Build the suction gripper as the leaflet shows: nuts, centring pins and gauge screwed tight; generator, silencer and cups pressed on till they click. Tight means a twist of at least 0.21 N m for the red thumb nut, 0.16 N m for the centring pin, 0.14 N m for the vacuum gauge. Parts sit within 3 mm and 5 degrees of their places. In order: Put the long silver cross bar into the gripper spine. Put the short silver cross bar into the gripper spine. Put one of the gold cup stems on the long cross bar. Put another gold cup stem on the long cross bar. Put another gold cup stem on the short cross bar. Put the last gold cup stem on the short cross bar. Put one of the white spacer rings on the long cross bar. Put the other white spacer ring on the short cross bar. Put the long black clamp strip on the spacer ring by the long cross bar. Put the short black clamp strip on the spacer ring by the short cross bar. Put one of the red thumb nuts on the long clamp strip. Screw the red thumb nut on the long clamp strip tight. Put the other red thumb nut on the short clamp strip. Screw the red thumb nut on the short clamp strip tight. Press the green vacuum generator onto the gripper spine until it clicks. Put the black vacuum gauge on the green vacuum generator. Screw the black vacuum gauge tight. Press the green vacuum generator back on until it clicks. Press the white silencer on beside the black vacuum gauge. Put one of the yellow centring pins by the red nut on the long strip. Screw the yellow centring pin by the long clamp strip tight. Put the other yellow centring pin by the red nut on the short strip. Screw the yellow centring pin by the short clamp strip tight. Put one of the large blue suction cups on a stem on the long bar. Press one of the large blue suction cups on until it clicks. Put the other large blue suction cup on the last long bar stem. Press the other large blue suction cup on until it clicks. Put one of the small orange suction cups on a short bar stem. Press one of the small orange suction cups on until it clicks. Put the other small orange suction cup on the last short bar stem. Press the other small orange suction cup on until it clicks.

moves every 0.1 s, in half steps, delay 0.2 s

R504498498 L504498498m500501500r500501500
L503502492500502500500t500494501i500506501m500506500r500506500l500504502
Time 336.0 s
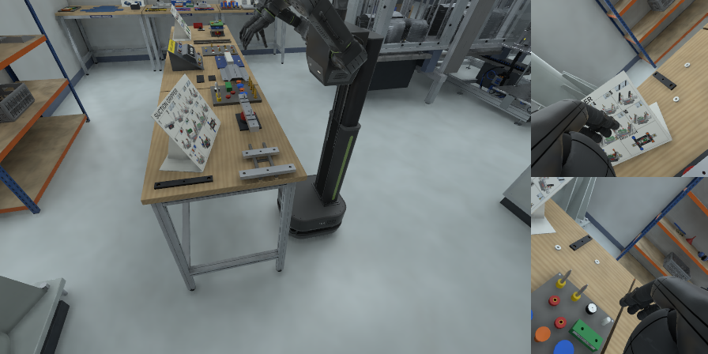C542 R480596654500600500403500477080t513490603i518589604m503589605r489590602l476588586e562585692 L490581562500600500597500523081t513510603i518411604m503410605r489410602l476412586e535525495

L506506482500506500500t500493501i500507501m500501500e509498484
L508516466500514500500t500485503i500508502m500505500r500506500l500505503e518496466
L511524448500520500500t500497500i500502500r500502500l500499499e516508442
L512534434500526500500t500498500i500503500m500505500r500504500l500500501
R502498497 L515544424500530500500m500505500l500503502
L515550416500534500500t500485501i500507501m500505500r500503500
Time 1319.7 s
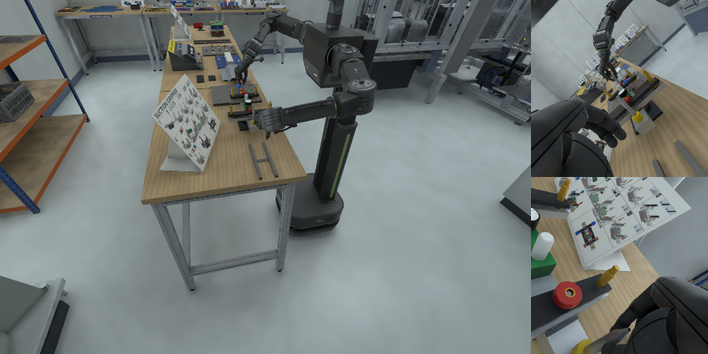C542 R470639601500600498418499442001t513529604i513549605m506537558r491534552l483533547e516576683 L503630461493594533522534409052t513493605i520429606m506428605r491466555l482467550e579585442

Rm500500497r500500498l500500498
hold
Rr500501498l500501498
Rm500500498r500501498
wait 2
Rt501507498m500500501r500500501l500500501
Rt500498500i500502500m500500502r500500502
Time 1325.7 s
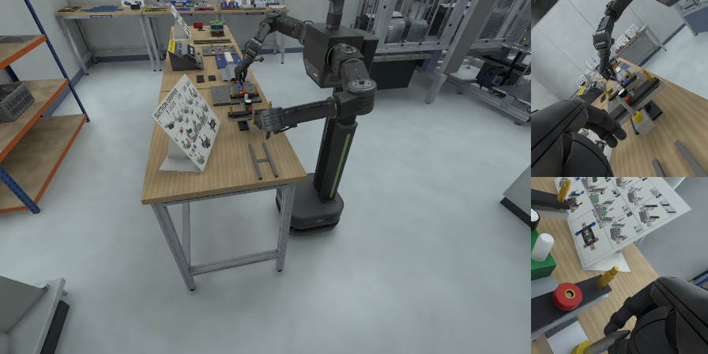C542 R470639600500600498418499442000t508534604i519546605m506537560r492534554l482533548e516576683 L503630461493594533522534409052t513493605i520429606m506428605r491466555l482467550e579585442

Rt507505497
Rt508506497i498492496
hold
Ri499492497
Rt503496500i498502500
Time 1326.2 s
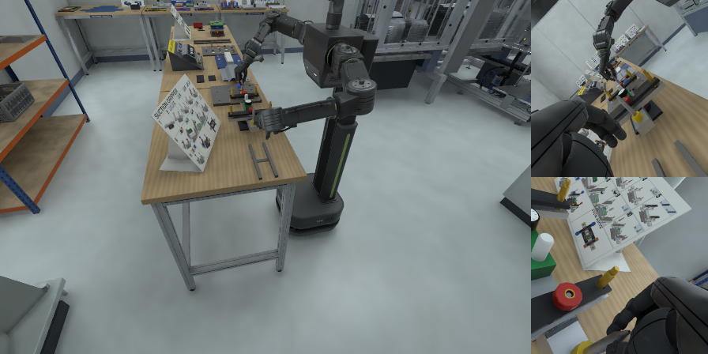C542 R469639600500600498418499442000t510532604i515547605m506537560r492534554l482533548e516576683 L503630461493594533522534409052t513493605i520429606m506428605r491466555l482467550e579585442

Rt502493500i498505500
Rt502493501i498506500
Rt498495501i501504500
R502500501t493499500i506501500
Rt490503500i510497500
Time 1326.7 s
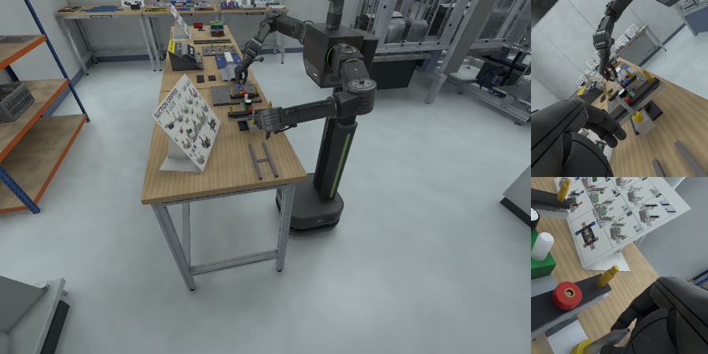C542 R470639601500600498418499442007t513525604i513553605m506537560r492534554l482533548e516576683 L503630461492594533522534409052t513493605i520429606m506428605r491466555l482467550e579585442

Rt490505500i509495500
Rt496506500i504494500
Rt503508499i499492498
Rt508511498i495489497
Rt509507499i495492498
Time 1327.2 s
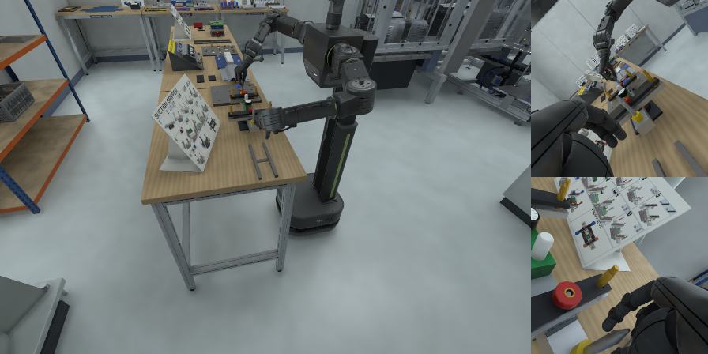C542 R470639601500600498418499442000t503531604i523547605m506537560r492534554l482533548e516577683 L503630461493594533522534409052t513493605i520429606m506428605r491466555l482467550e579585442

hold
Rt508505499
hold
Ri497493497
Rt509507497i497492496
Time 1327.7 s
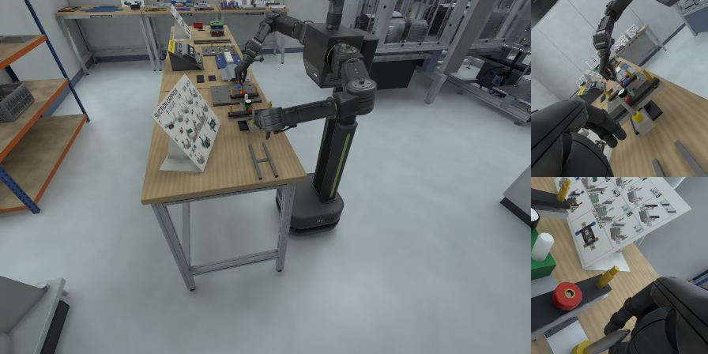C542 R469639601500600498418499442000t506533604i519547606m506537560r492534554l482533548e516576683 L503630461493594533522534409052t513493605i520429606m506428605r491466555l482467550e579585442

Ri497492496
Rt509508497i498491496
hold
Rt505498500i498501500
Rt505496500i499503500
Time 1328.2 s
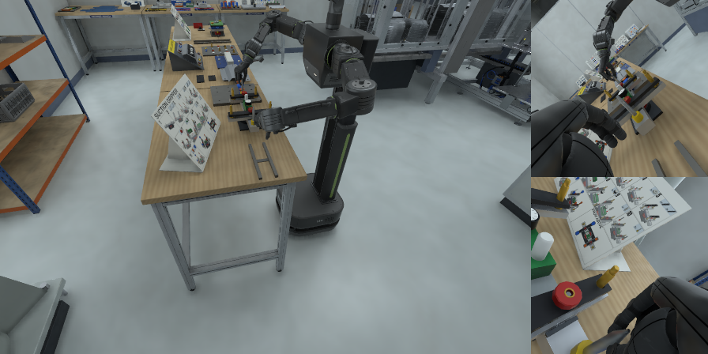C542 R469640601500600498418499442000t509531604i514548605m506537560r492534554l482533548e516577683 L503630461493594533522534409052t513493605i520429606m506428605r491466555l482467550e579585442

Rt505494500i499505500
Rt501496500i500504500
Rt495498500i504502500
Rt490502500i508499500
Rt490505500i510496500
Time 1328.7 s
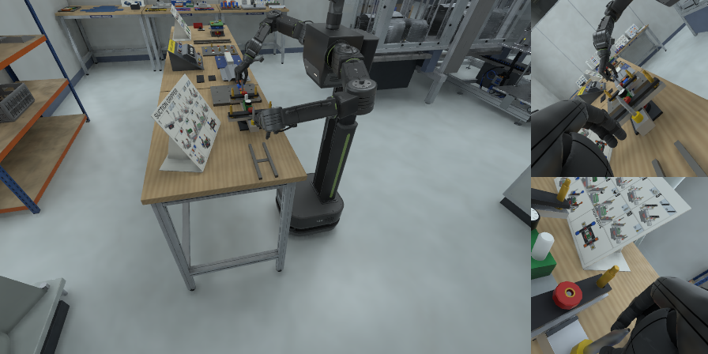C542 R470639601500600498418499442007t512525604i514553605m506537560r492534554l482533548e516577683 L503630461492594533522534409052t513493605i520429606m506428605r491466555l482467550e579585442

Rt494506500i507495500
Rt500508500i501493499
Rt506510499i496490497
Rt508510499i494489497
Rt509505499i496493498
